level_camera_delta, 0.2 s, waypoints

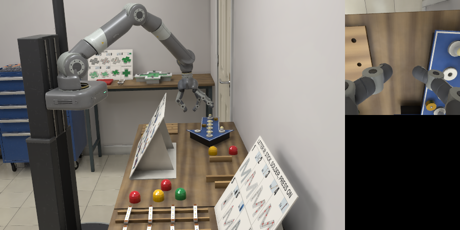R 79 585 2154, 6 100 0, 99 -6 -10, 29, tips 0 -27 175, 30 123 158, 0 25 178, -30 124 157. Base. Camera 700, -1 28 96, 100 3 0

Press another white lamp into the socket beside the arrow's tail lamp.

R439500494499500501501t500500500i500501499m500500500r500500500 B500500500
